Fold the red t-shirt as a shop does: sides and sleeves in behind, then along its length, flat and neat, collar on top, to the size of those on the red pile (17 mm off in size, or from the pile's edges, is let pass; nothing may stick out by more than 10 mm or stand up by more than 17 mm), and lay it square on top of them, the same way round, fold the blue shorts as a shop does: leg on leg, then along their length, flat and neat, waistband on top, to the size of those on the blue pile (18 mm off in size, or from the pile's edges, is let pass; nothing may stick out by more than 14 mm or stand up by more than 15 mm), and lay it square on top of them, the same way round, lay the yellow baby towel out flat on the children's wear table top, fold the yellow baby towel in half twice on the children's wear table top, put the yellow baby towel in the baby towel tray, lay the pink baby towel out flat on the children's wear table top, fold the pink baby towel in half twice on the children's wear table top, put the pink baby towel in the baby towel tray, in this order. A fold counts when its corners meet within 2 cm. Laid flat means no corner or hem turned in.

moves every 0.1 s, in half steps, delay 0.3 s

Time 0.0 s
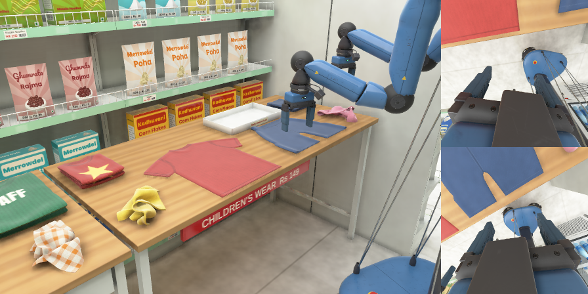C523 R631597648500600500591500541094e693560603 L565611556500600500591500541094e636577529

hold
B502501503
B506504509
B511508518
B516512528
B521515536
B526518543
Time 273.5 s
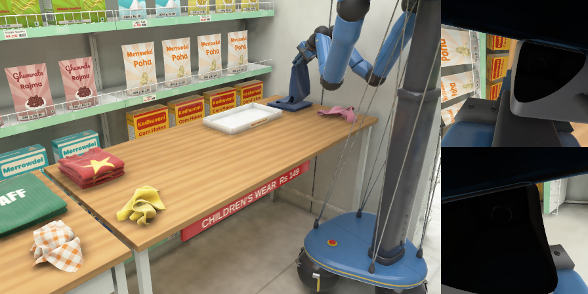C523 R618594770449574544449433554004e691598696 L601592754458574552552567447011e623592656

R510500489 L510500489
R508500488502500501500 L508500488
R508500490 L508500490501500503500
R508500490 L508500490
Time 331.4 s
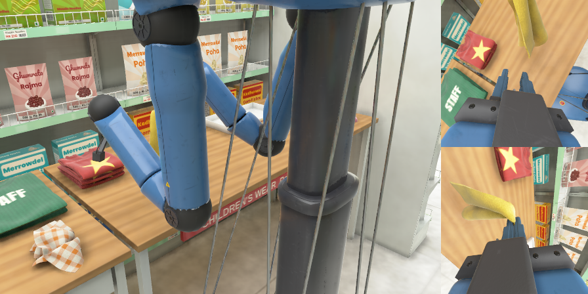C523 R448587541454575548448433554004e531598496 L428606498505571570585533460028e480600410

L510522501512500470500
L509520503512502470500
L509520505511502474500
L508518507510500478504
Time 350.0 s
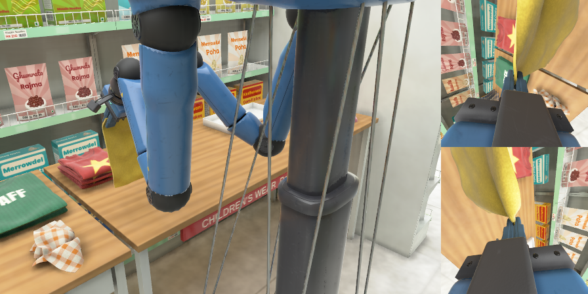C523 R448587541454575548448433554004e531598496 L413587507454574549552567447007e467599428

B501497500
B502491501
B504483502
B505475502
B507467502
B509460503
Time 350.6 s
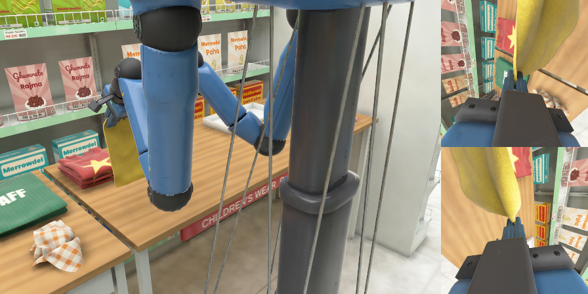C523 R449587543454574549448433553004e533598499 L414587509454574549552567447007e469599431

B510454503
B511449504
B513445504
B514441505
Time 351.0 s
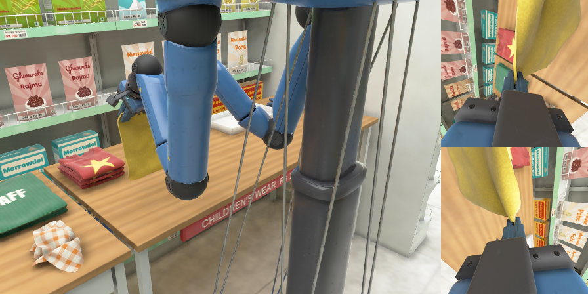C523 R461587560454575548448433553004e543598514 L426587526453574548552567447007e479599445

B514437505
B514435505
B515434505
B515433505
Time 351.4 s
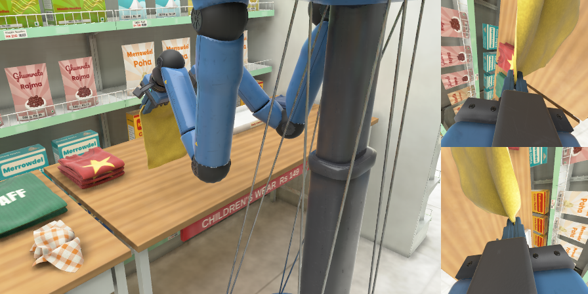C523 R472587579453575547447433552004e557598536 L438587545453574547553567448007e494599467

B515433505
B514435505
B514437505
B513440504
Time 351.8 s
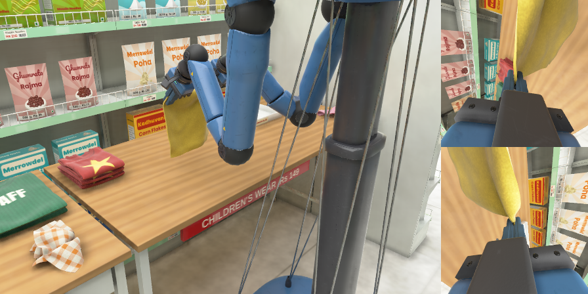C523 R488587604452575547446433552004e573598562 L454587569452574547554567449007e511599492

B513444504
B512449504
B510455504
B508461503
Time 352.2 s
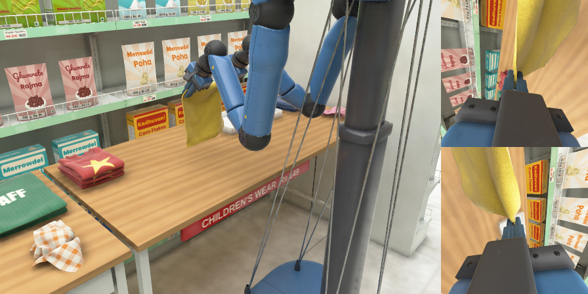C523 R503587629451575546446433551004e586598586 L469587593451574546554567450007e526599515

L497498495500500500500 B507467502
B506474502
B504483502
B502490501
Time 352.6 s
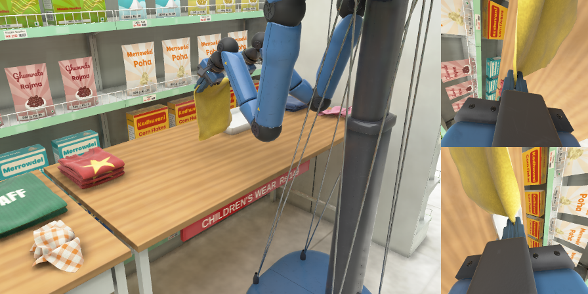C523 R510587642451575545445433551004e595598601 L477587606451574545555567450007e535599530

hold
hold
L499500496
hold
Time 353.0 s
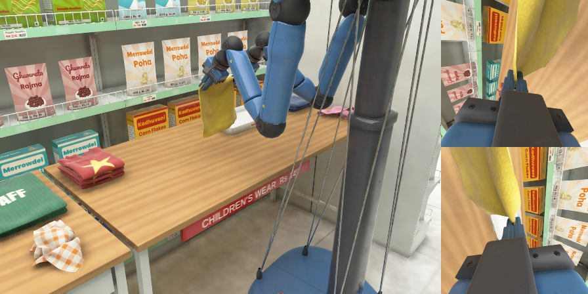C523 R512587646451575545445433550004e598598606 L479587610451574545555567450007e538599535

hold
hold
hold
hold
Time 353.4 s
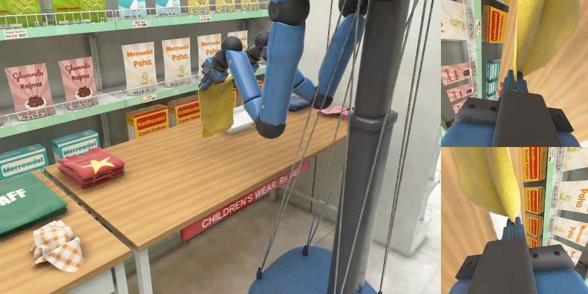C523 R512587645451574545445433550004e598598606 L479587609451574545555567450007e538599534

hold
hold
hold
hold
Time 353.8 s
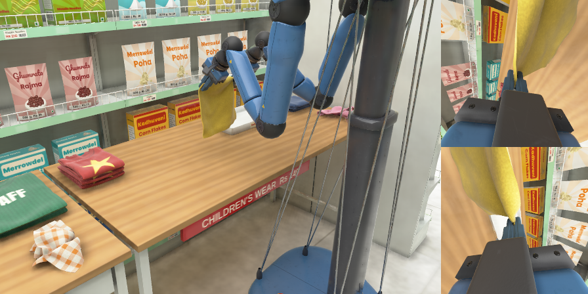C523 R512587645451574545445433550004e598598606 L479587609451574545555567450007e538599534

hold
hold
hold
R492500504 L492500504
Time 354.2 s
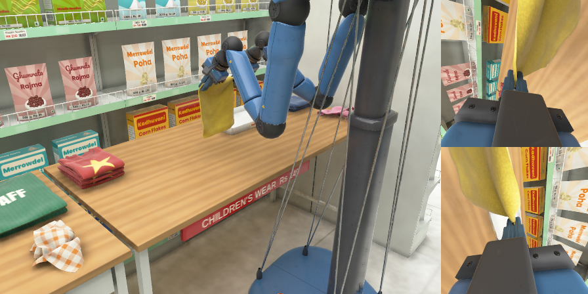C523 R512587646451575545445433550004e598598606 L479587610451574545555567450007e538599534

R487500508500500500500 L485500508
R482500509 L480500508500502500500
R480502510 L478502509498502499500
R480502510501502498500 L477502511
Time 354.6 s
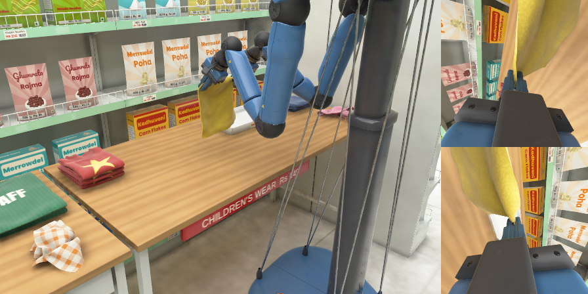C523 R510587646451575545445433550004e597597606 L477587610451574545555567450007e537599535

R480502510 L477500511
R480502510 L477502511500502500500
R480502510498500499500 L477502511
R479504512 L475502511499502497500
